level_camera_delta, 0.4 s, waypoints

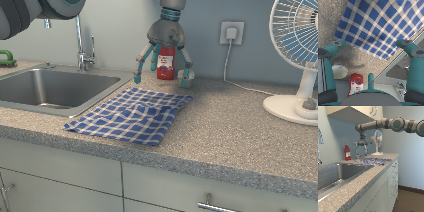R 2 220 792, -17 98 7, -94 -18 30, 156, tips 0 -88 179, 76 43 179, -76 44 179. Camera 1202, 0 39 92, 100 -1 0

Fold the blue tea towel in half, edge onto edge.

R402492564504552482501t500500499i501500500m500500500
